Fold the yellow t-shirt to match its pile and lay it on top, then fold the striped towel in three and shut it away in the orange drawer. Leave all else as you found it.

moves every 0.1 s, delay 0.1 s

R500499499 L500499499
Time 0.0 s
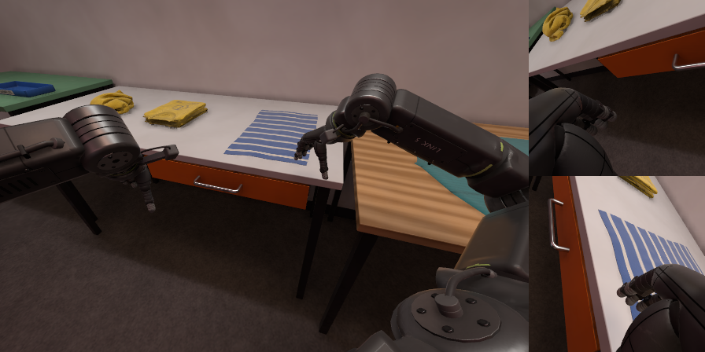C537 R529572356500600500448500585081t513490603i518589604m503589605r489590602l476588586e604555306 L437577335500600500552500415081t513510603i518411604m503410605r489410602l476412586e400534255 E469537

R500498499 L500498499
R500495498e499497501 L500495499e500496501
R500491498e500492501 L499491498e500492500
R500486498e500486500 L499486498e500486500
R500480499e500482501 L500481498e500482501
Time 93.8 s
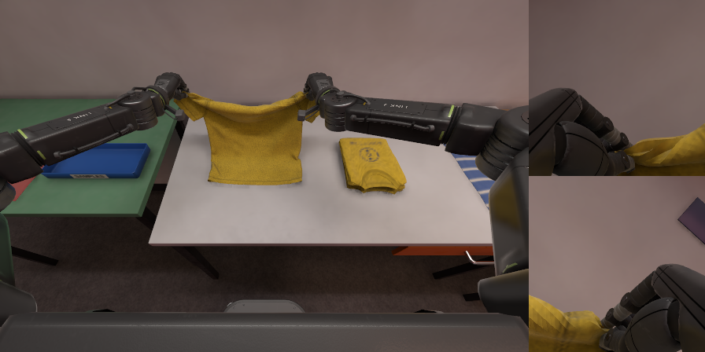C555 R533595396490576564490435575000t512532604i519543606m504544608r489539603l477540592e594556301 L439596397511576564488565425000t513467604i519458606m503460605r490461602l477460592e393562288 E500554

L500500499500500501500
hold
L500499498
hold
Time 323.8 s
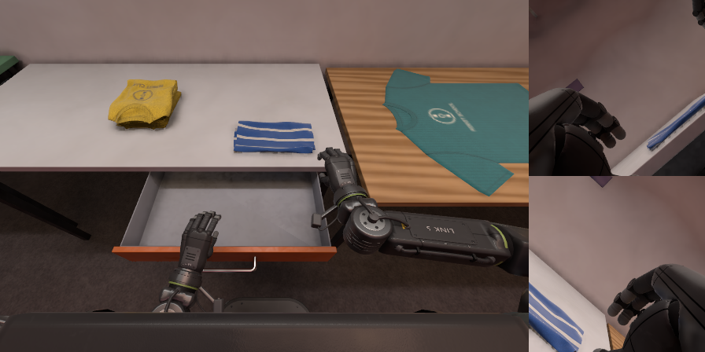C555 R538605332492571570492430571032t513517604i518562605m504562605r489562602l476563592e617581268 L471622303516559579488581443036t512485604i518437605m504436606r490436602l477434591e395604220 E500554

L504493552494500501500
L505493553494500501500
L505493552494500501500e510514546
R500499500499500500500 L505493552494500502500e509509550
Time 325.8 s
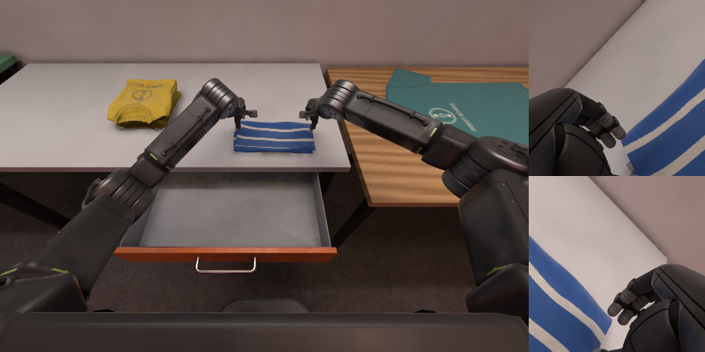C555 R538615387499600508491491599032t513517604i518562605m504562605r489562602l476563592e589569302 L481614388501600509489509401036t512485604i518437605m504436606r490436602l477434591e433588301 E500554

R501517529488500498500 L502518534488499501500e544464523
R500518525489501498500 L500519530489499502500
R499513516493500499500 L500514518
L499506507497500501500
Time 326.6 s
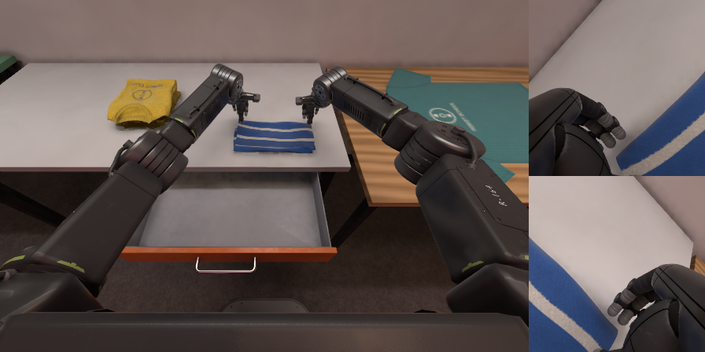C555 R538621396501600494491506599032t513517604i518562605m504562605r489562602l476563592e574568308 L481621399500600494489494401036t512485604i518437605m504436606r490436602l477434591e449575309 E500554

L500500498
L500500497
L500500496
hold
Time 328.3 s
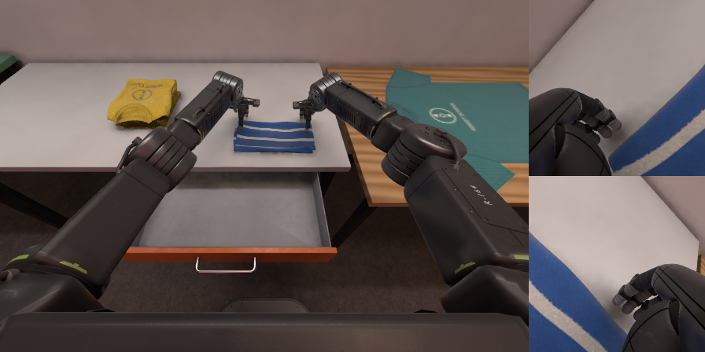C555 R537626398501600494491506599062t513502604i518577605m504577605r489577602l477577591e569571309 L481627401499600494489494401061t512498604i518424606m504424606r490423602l477422590e454574309 E500554

R500509498 L499508497
R500509498 L499508497
hold
hold
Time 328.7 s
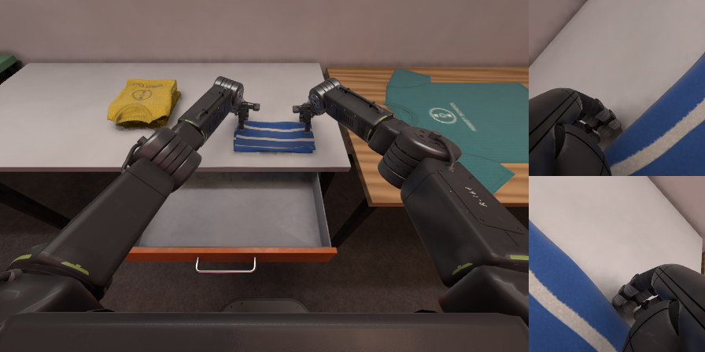C555 R537630398501600494491506599062t513502604i518577605m504577605r489577602l477577591e567572309 L481630401500600494489494401061t512498604i518424606m504424606r490423602l477422590e457573309 E500554

hold
L499499496
hold
hold
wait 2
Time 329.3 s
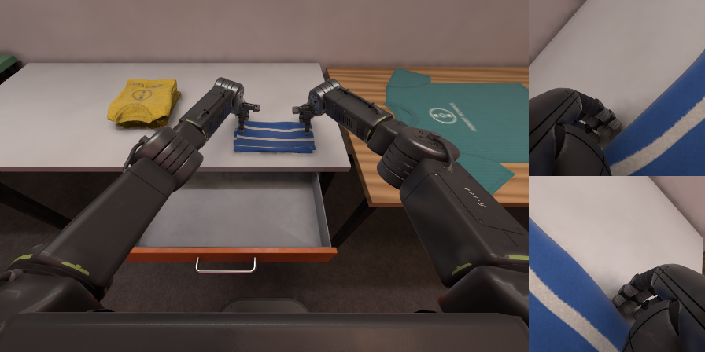C555 R537630398501600494491506599062t513502604i518577605m504577605r489577602l477577591e567572309 L481630401499600494489494401061t512498604i518424606m504424606r490423602l477422590e457573309 E500554

R499499497 Lm500500499
hold
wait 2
R500498495t500504500i500496500m500497500r500497500l500497501 L499498494t500496500i500502500m500503500r500503500l500507501
R500498491t500506500i500494500m500495500r500495500l500495501 L499499490t500494500i500504500m500505501r500506500l500509501e482512498
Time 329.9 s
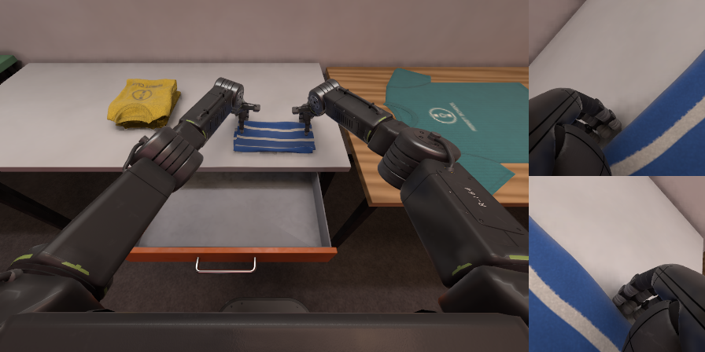C555 R537630398501600494491506599062t513502604i518577605m504577605r489577602l477577591e568572309 L481630401499600494489494401061t512498604i518424606m504424605r490423602l477422590e456573309 E500554

R500499489t500506500i500494500m500495500r500495500l500495501 L499499488i500504500m500505501e478514497
R500500489t500506500i500494500m500495500r500495500l500497500 L499500487t500495500i500504500m500505500r500505500l500506500
R499500489t500505500i500495500m500495500r500495500l499500499 L499499488t500495500i500504500m500505500r500505500l500506500
R500499489t500505500i500495500m500495500r500495500l499502498 L499500488t500495500i500504500m500505500r500505500l500506500
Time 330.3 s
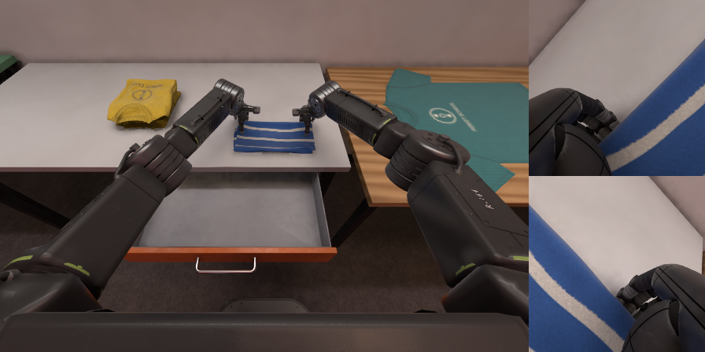C555 R537630395501600494491506599048t513509604i518569605m504571605r489571602l478568593e573573307 L481630398499600495489495401049t512491604i518429606m504430605r490430602l477433591e448579307 E500554

R499499489t500504500i500495500m500495500r500495500 L500499489t500496500i500505500m500505500r500505500l500506500
R500499490t500504500i500495500m500495500r500495500 L500500489t500496500i500505500m500505500r500505500l500505500
Rt500504500i500495500m500495500r500495500l500498499 L500499492t500496500i500505500m500505500r500505500l500505500
R500499496t500504500i500495500m500495500r500495500l500495500 Lt500496500i500505500m500505500r500505500l500505500
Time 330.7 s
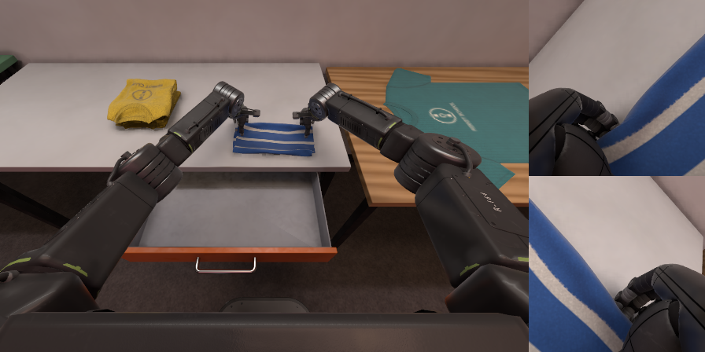C555 R537630392501600494491506599037t513514604i518563605m504564605r489565602l477570591e576573306 L481630395499600495489495401038t512486604i518434606m504436605r490436602l477440591e444582306 E500554

Rt500504500i500495500m500495500r500495500l500494500 L499499497t500496500i500506500m500505500r500505500l500505500
Rt500504500i500495500m500495500r500495500l500494500 Lt500496500i500506500m500505500r500505500l500505500
Ri500495500m500495500r500495500l500494500 Lt500496500i500506500m500505500r500504500l500504500
Rt500504500i500495500m500495500r500495500l500494500 Lt500496500i500506500m500505500r500504500l500504500
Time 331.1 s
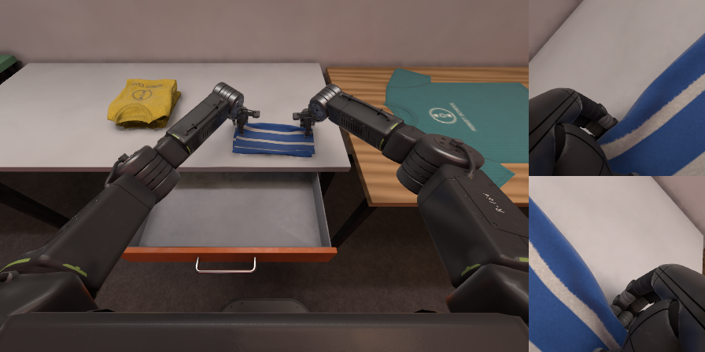C555 R537630392501600494491506599027t513518604i518557605m504558605r489558602l477563591e576573306 L481630394499600494489494401027t512482604i518441606m504442605r490442602l477446591e443582306 E500554

Ri500495500m500495500r500495500l500495500 Lt500496500i500506500m500505500r500504500l500504500
Rt500504500i500495500m500495500r500495500l500495500 Lt500495500i500506500m500505500r500504500l500504500
Rt500504500i500495500m500495500r500495500l500495500 Lt500495500i500506500m500505500r500504500l500504500
Rt500504500i500495500m500495500r500495500l500495500 Lt500495500i500506500m500505500r500504500l500504500
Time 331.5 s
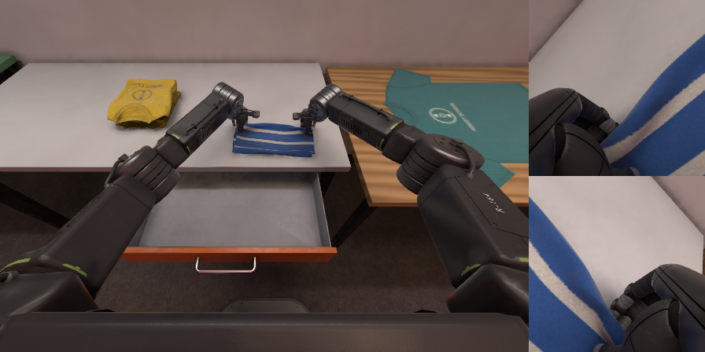C555 R537630392501600494491506599018t513522604i518552605m504552605r489552602l477556591e576573306 L481630394499600494489494401016t513477605i518448606m504448606r490447602l477451591e443582306 E500554

Rt500504500i500494500m500495500r500495500l500495500 Lt500495500i500507500m500506500r500504500l500504500
Rt499505500i500494500m500495500r500495500l500495500 Lt500494500i500507500m500506500r500504500l500504500
Rt499505500i500494500m500495500r500495500l500495500 Lt500494500i500508499m500506500r500505500l500504500
Rt500505500i500493499m500495500r500495500l500495500 Lt500493500i500508498m500507499r500505500l500505500
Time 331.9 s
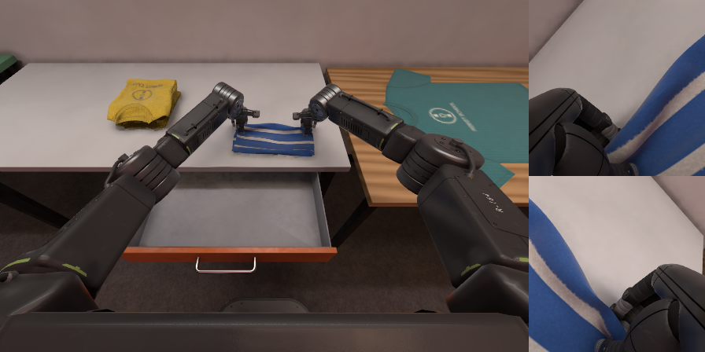C555 R537630392501600494491506599007t513527605i518546606m504546606r489546602l477550592e576573306 L481630394499600494489494401007t513474605i518454607m504454606r490452602l477456592e443582306 E500554

Rt500505500i500493498m500494500r500495500l500495500 Lt500493499i500507498m500507499r500505500
Rt500506500m500494500r500494500l500495500 Lt500491498i499505498m500503498r500506500
Rt500508499m500494499l500495500 Lt501482494i498510496m500505497r500506500
Rt501510497i499495498m500497498l501495500 Lt502475490i498514494m500506496
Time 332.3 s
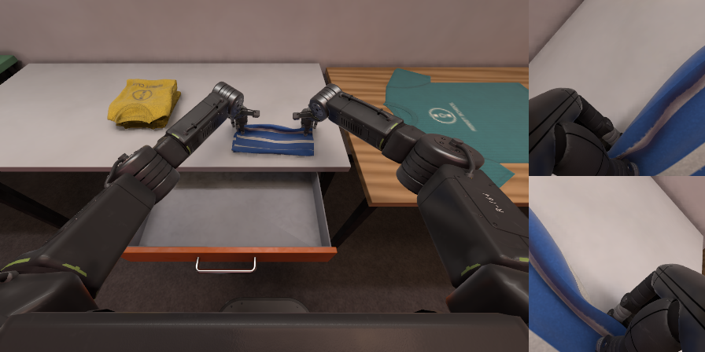C555 R537630392501600494491506599002t513528606i519542606m503542607r489540603l476544592e576573306 L481630394499600494489494401003t513473606i518457606m504458606r490458602l477460592e444582306 E500554

Rt501518494i498490496m500494496 Lt503473489i498515493m500507496
Rt502525490i497486494m501492496 Lm501507497
Rt502525490i498485494m501492496l500499500
hold
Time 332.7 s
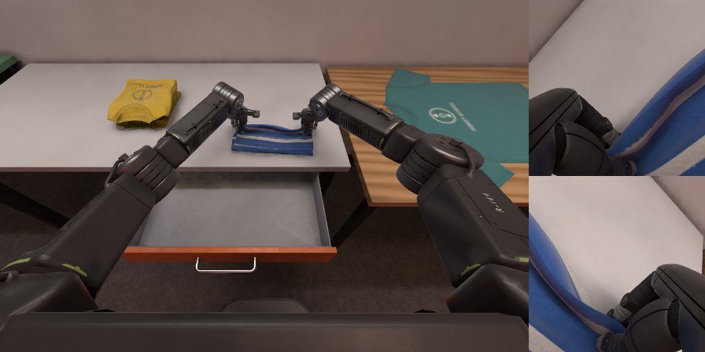C555 R537630392501600494491506599000t514530605i520541605m504541606r489538602l477540592e576573306 L481630394499600494489494401001t513471605i519457606m503458605r490461602l477460592e444582306 E500554

Rt502525489
Ri499487494
hold
hold
R500496498 L500497498
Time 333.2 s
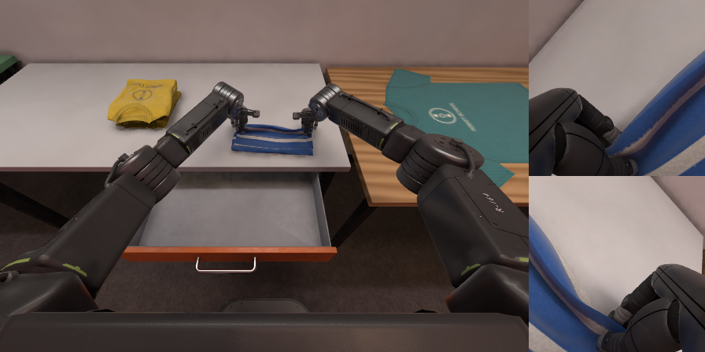C555 R537630392501600494491506599000t513530605i517541605m504541606r489538602l477540592e576573306 L481630394499600494489494401001t513471605i519457606m504458606r490462602l477460592e444582306 E500554

R501492498 L499492497
R500488497 L499488496
R500486496t502524490 L498485494
R500484494 L499484493
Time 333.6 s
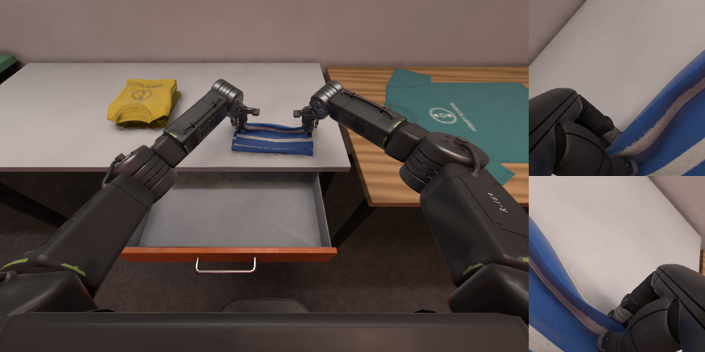C555 R537627391501600494491506599000t513530605i518542605m504541606r489538602l477540592e578572306 L481627393499600494489494401001t513471605i519458606m504457606r490462602l477460592e441582306 E500554

R501482494501500500500e507491500 L499483492501500500500
R501481493e509491498 L498481491
R501480491501500500500e510489499 L498480490501500500500
R500480490501500500500e510491498 L498479488501500499500
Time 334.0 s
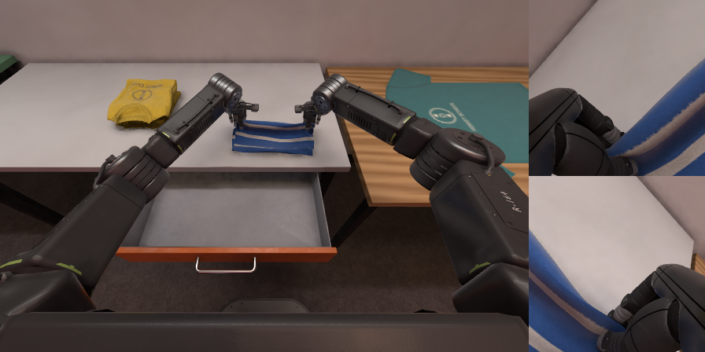C555 R537620389501600495491505599000t513530605i518542605m504541606r489538602l477540592e582569305 L480621390499600496489495401001t513471605i519458606m504457606r490462602l477460592e437582305 E500554

R500479489501500500500 L498479487
R500479488501500500500 L498479486501500500500
R499479487501500500500 L498480487501500500500e486493500
R500479487501500501500 L499480486501500500500e483489500
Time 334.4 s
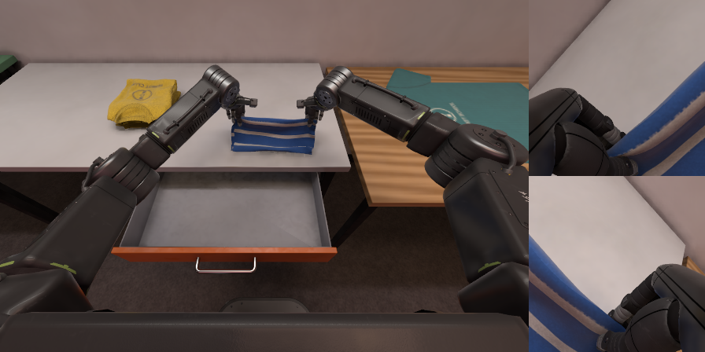C555 R537613386501600497491503600000t513531605i518542605m504541606r489538602l477540592e587566304 L480613386500600497489497401001t513471605i519458606m504457606r490462602l477460592e432582304 E500554

R500480486501500501500 L499480485501500500500e482485501
R500480485501500500500 L499480484501500500500e483485501
R500481484501500500500 L499480483501500500500e482484500
R500481483502500500500 L499480483501500499500e482483500
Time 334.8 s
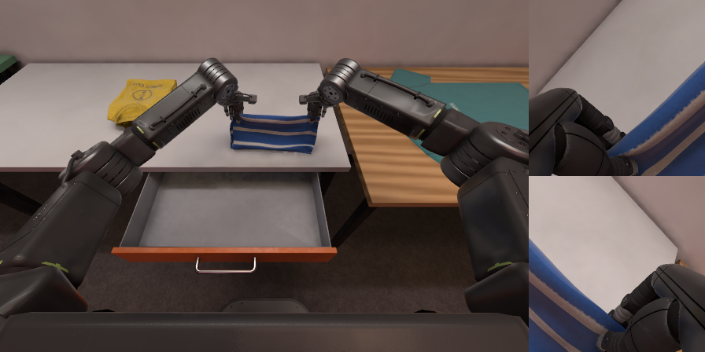C555 R537606381500600499491501600000t513531605i518542605m504541606r489538602l477540592e591563302 L480607381500600499489499401001t513471605i519458606m504457606r490462602l477460592e425577304 E500554

R500482483 L498482483501500499500e483483500
R499487487 L499487488e489487500
R500493493 L499493493
hold
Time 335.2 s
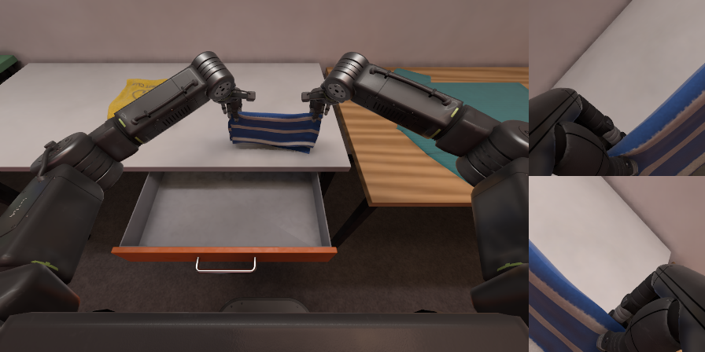C555 R537602377500600500491500600000t513531605i518542605m504541606r489538602l477540592e594562301 L480602377500600501489501401001t513471605i519458606m504457606r490462602l477460592e420572304 E500554

hold
hold
hold
L499499499
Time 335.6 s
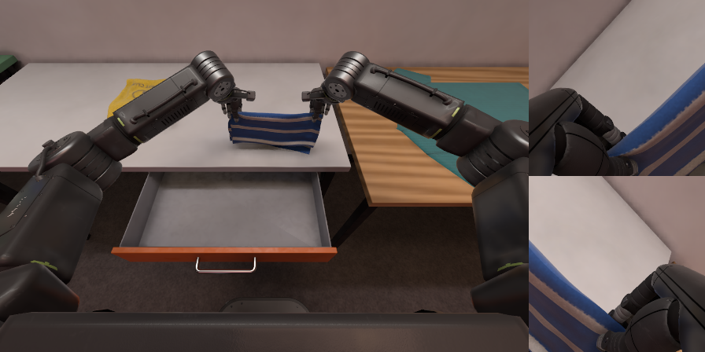C555 R537602377500600500491500600000t513531605i518542605m504541606r489538602l477540592e594562300 L480602377500600500489500401001t513471605i519458606m504457606r490462602l477460592e420572304 E500554

L499498500
hold
hold
hold
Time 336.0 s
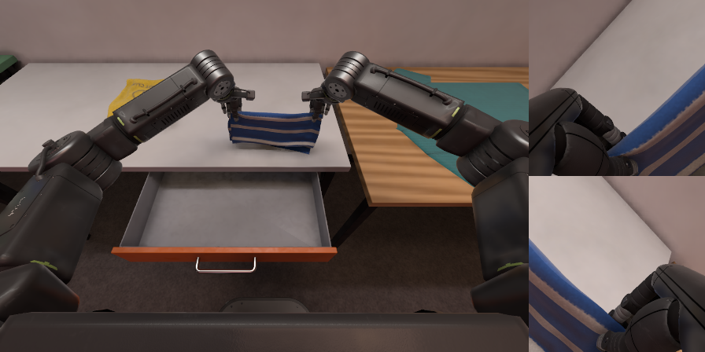C555 R537602377500600500491500600000t513531605i518542605m504541606r489538602l477540592e594562300 L479602377500600500489500401001t513471605i519458606m504457606r490462602l477460592e420572304 E500554

hold
hold
hold
hold
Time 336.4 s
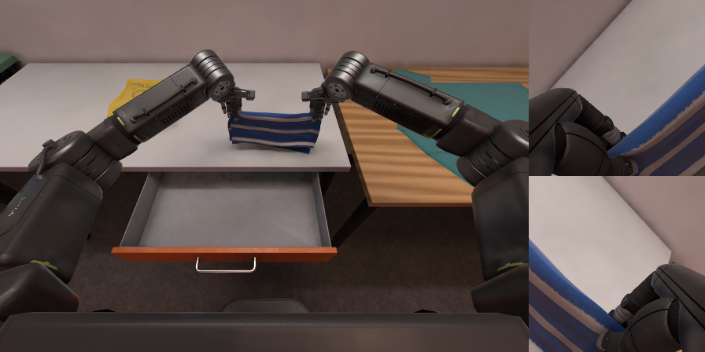C555 R537602377500600500491500600000t513531605i518542605m504541606r489538602l477540592e594562300 L479602377500600500489500401001t513471605i519458606m504457606r490462602l477460592e420572304 E500554

hold
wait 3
R500496499e499498501 L500497499e501497500
R500490499e499491501 L500490499e501490500
R500480499e499482501 L499480499e501482500
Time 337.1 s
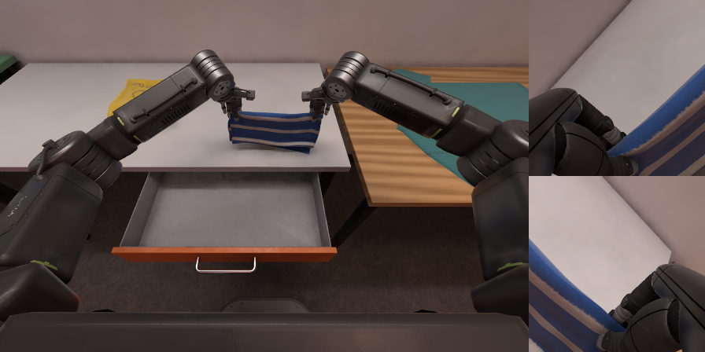C555 R537601377500600500491500600000t513531605i518542605m504541606r489538602l477540592e594561300 L480602377500600500489500401001t513471605i519458606m504457606r490462602l477460592e420571304 E500554

R500473498e499476501 L499473498e501476501
R500471498e499475501 L499471498e502475501
R500475499e498477501 L500474498e502476501
R500482499e498481501 L500482499e502480500
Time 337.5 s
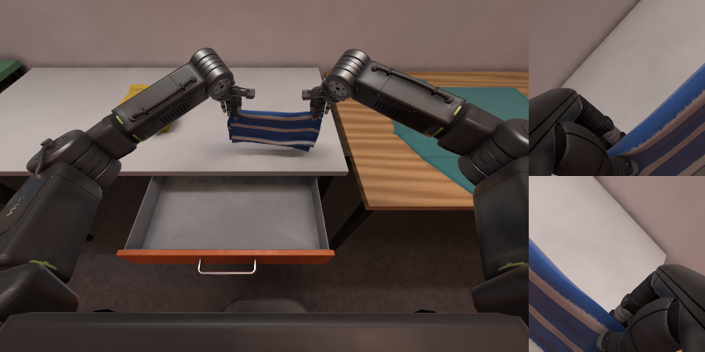C555 R537600376500600500491500600000t513531605i518542605m504541606r489538602l477540592e594560301 L479600377500600500489500401001t513471605i519458606m504457606r490462602l477460592e420570305 E500554

hold
hold
hold
hold
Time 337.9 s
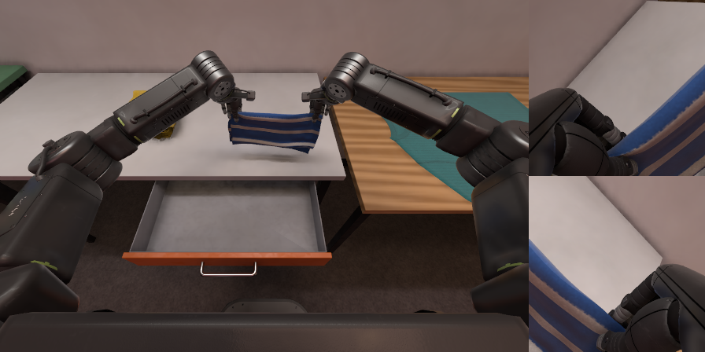C555 R537602377500600500491500600000t513531605i518542605m504541606r489538602l477540592e594562300 L480602377500600500489500401001t513471605i519458606m504457606r490462602l477460592e420572304 E500554

hold
hold
R497499491 L497499490e493497498
R495499483 L494499482e484493495
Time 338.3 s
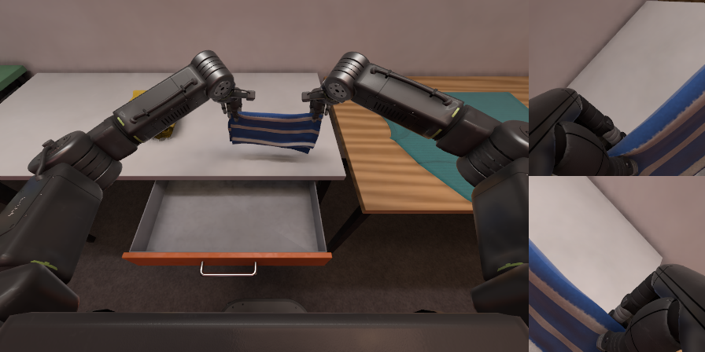C555 R537602376500600500491500600000t513531605i518542605m504541606r489538602l477540592e595562300 L480602377500600500489500401001t513471605i519458606m504457606r490462602l477460592e419571304 E500554

R493499476 L492499476e479490493
R493499474 L492499474e479487493
R492499474e507496496 L492499473e480486493
R492500474e507491497 L491499473e479484492
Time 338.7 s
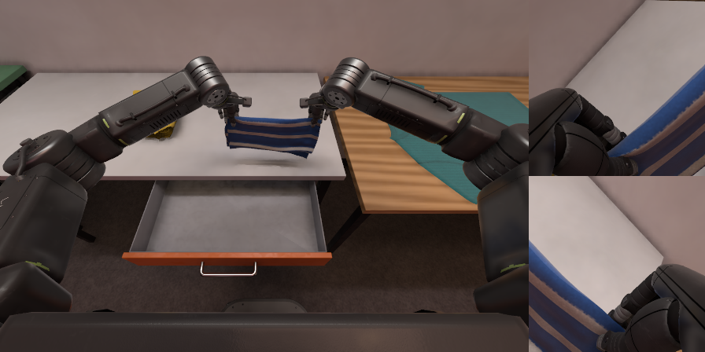C555 R535602369500600501491500600000t513531605i518542605m504541606r489538602l477540592e598562298 L477602370500600501489501401001t513471605i519458606m504457606r490462602l477460592e412567301 E500554

R491499474e506486497 L491499473e480484492
R491499474e506485498 L490499473e481483491
R491499473e505484498 L490499472e483484491
R491499473e504484498 L490500472e482483490
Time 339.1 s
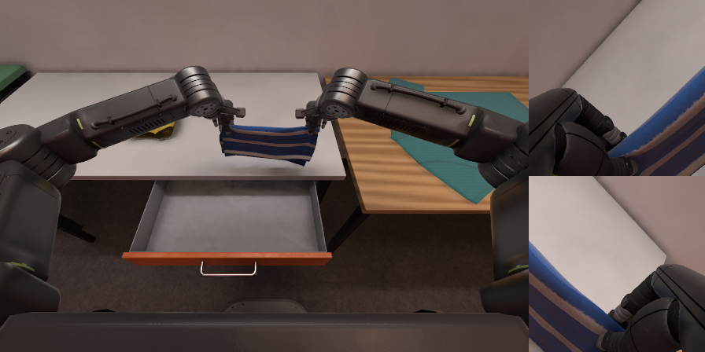C555 R532602360500600501491499600000t513531605i518542605m504541606r489538602l477540592e600557297 L474602360500600501489501401001t513471605i519458606m504457606r490462602l477460592e404562298 E500554

R490500472e501484499 L490501471e484484490
R490501471499499500500e500485499 L489502471498500501500e483483489
R489503470498499500500e498485501 L488503470e484486488
R488505469e498485502 L487505469e484485487
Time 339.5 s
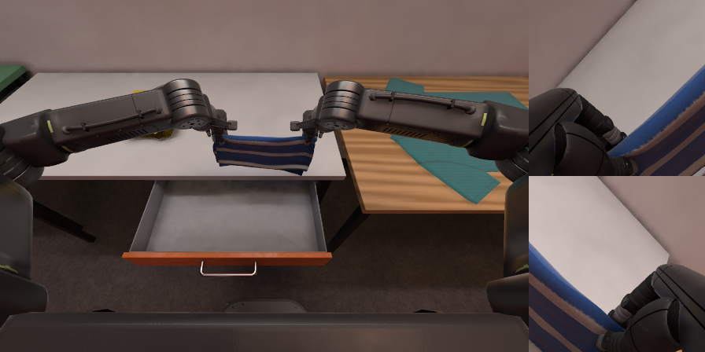C555 R529602350500600500491500600000t513531605i518542605m504541606r489538602l477540592e601551297 L471602351500600500489500401001t513471605i519458606m504457606r490462602l477460592e398556294 E500554

R487507468497500500500e494483504 L487506468498501500500e485486486
R487508468e492481505 L487508468497501500500e484488485
R488509469e489482506 L488509468e484494486
R489510470498499500500e488484506 L488510470497500500500
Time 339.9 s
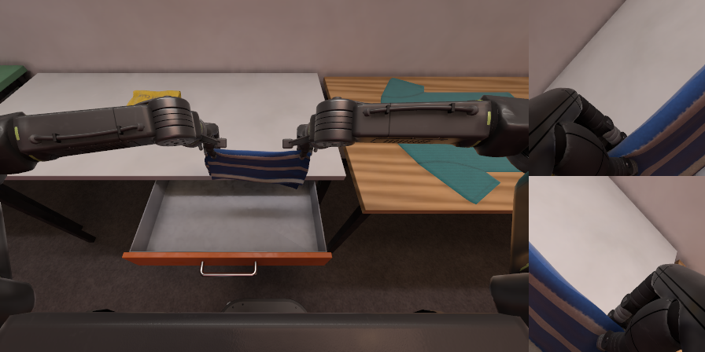C555 R524605339500600498490502600000t513531605i518542605m504541606r489538602l477540592e599545298 L466605340500600498489498401001t513471605i519458606m504457606r490462602l477460592e392552288 E500554

R489510470498499500500e489486506 L489511470
R490510471497499500500e486487507 L490511471
R491512473e486488507 L491512472498501501500
R492514474497500500500e483489508 L492513473497501501500
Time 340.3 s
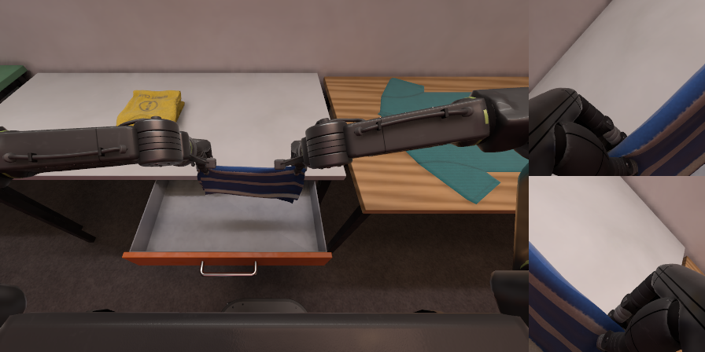C555 R520609329500600496490504599000t513531605i518542605m504541606r489538602l477540592e594540301 L463609329500600496489496401001t513471605i519458606m504457606r490462602l477460592e387553283 E500554

R492516474e482492509 L492516473
R493516475498500499500e484498509 L493517474497500500500
R493518476498499499500e486505509 L494518476
R494519477e485504509 L494519478498500500500
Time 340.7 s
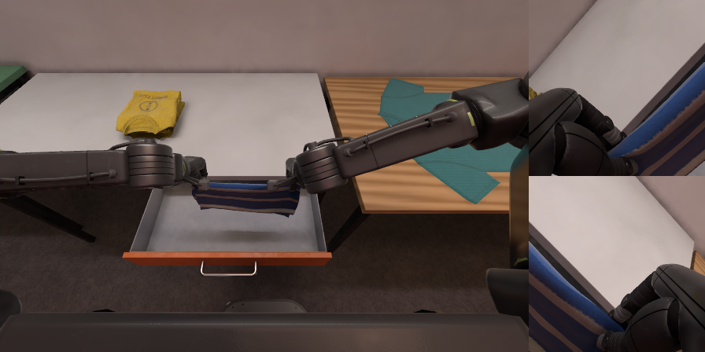C555 R518615320501600494490506599000t513531605i518542605m504541606r489538602l477540592e589539304 L460615320499600493488493401001t513471605i519458606m504457606r490462602l477460592e384556278 E500554

R495519481498499500500e484503508 L496519481498501501500
R497519484497500500500e487503507 L497519484497501501500
R499518488 L499518488
R500516491 L500516491
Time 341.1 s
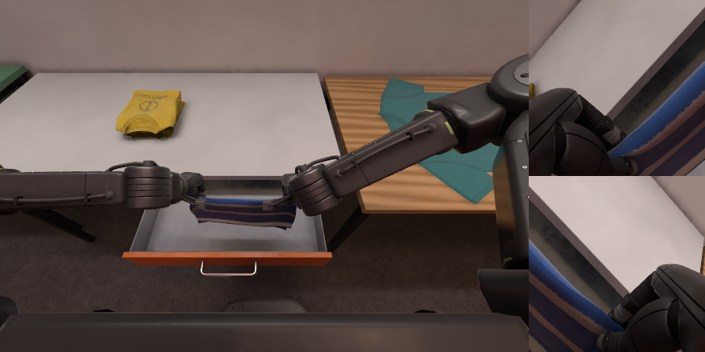C555 R516621314501600491489509599000t513531605i518542605m504541606r489538602l477540592e584541307 L458622314498600491487490401001t513471605i519458606m504457606r490462602l477460592e383559276 E500554

R501516492 L501516493
R501515492 L501515493
R501515493499500500500 L500515493499500500500
R501515494 L500515494
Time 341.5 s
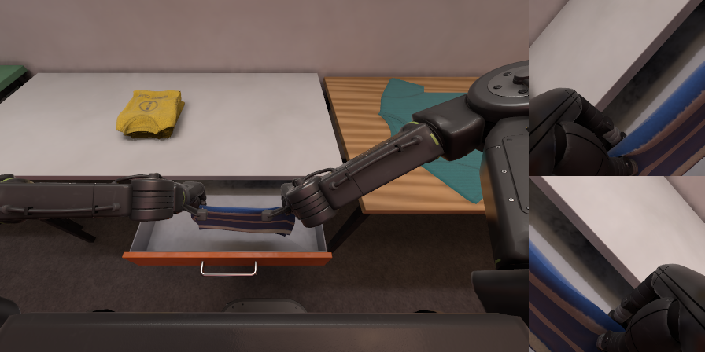C555 R516627311501599490489510599000t513531605i518542605m504541606r489538602l477540592e583546307 L458627312498599490487490401001t513471605i519458606m504457606r490462602l477460592e384562276 E500554

R501515495 L500515495
R501515496e495511502 L500515496
R501515498e495510502 L501515497
R501514498499500500500e497509502 L501514498499500500500
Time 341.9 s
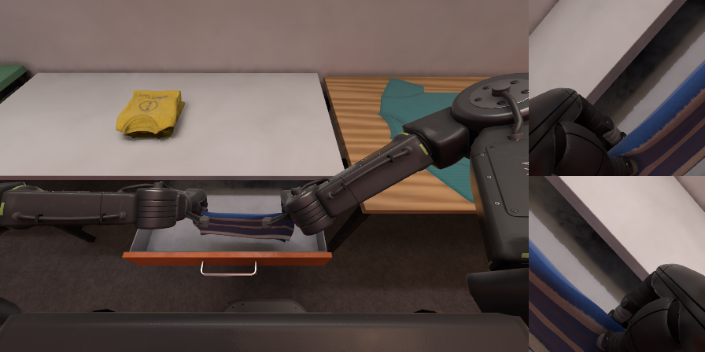C555 R516633310501599489489511599000t513531605i518542605m504541606r489538602l477540592e581550308 L458633310498599489487489401001t513471605i519458606m504457606r490462602l477460592e384565276 E500554

R501510498e498506501 L501509498
hold
hold
hold
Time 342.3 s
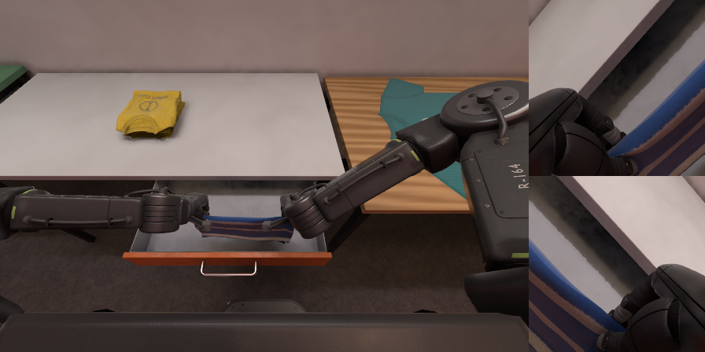C555 R516636310501599488489512599000t513531605i518542605m504541606r489538602l477540592e581551308 L458636310498599488487488402001t513471605i519458606m504457606r490462602l477460592e385566276 E500554

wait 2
R501500500 L501500500
R501500501
L501500500
hold
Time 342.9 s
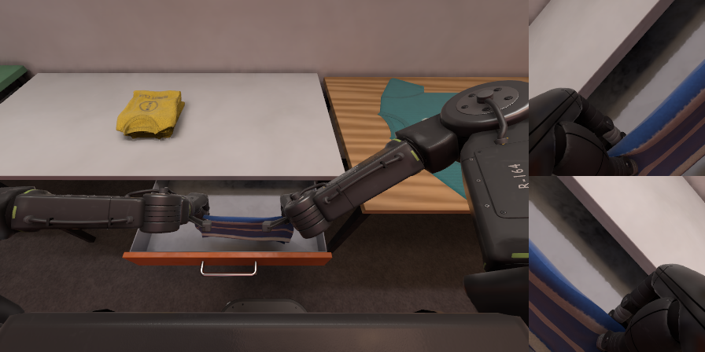C555 R516637310501599488489512599000t513531605i518542605m504541606r489538602l477540592e581551308 L458637310498599488487488402001t513471605i519458606m504457606r490462602l477460592e385566277 E500554

hold
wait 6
R501504499 L501503499
R501508498 L501507499
R501511498 L501510499
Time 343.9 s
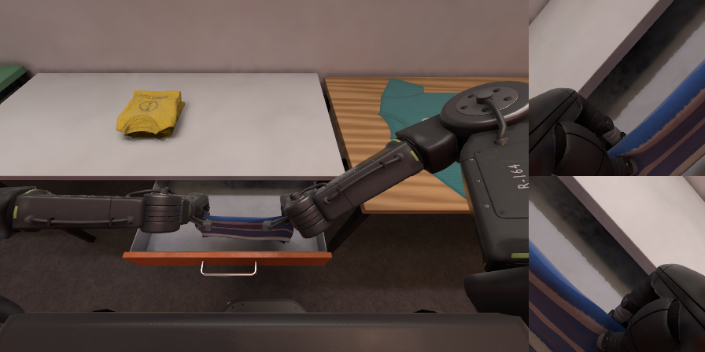C555 R516638310501599488489512599000t513531605i518542605m504541606r489538602l477540592e581552308 L458638310498599488487488402001t513471605i519458606m504457606r490462602l477460592e385567277 E500554

R501511498 L500511499
R501511498 L500512499
R501511498 L500511499
R500511499 L500511499
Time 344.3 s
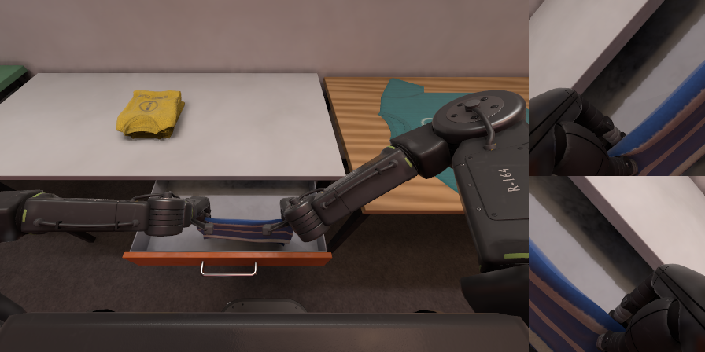C555 R516642310501599488489512599000t513531605i518542605m504541606r489538602l477540592e581556308 L458642310498599488487488402001t513471605i519458606m504457606r490462602l477460592e386569277 E500554

R500511499 L500511499
R501511499 L500511499
R501511498 L501511499
R501511498e496506501 L501511499e503504503
